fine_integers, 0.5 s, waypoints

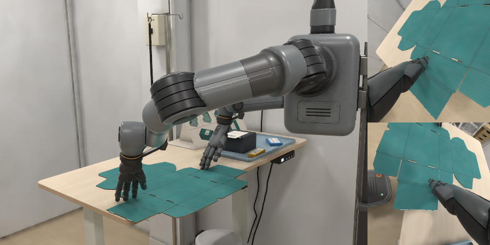R 396 -317 922, -34 -28 -90, 70 56 -44, 28, tips 58 103 74, 33 143 96, 6 153 101, -22 145 97. L 538 160 913, -26 25 -93, -67 65 36, 28, tips 58 -103 74, 33 -143 96, 6 -153 101, -22 -144 97. Base. Camera -7 1154 1392, 36 -91 -21, -93 -36 -3
39564,-31706,92247,-12464,-25984,6051,2837,5777,10297,7410,3336,14300,9618,560,15270,10130,-2191,14464,9695,53821,16007,91278,11489,-27259,-5048,2817,5750,-10344,7390,3335,-14291,9620,560,-15332,10076,-2185,-14394,9675,0,0,0

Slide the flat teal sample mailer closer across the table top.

39229,-31850,91867,-12246,-25776,6377,2481,5859,10292,7407,3311,14307,9580,560,14556,10940,-2182,14463,9698,53451,16085,90861,11292,-27096,-5392,2496,5745,-10345,7392,3325,-14289,9625,560,-14603,10804,-2138,-14389,9684,-752,0,0
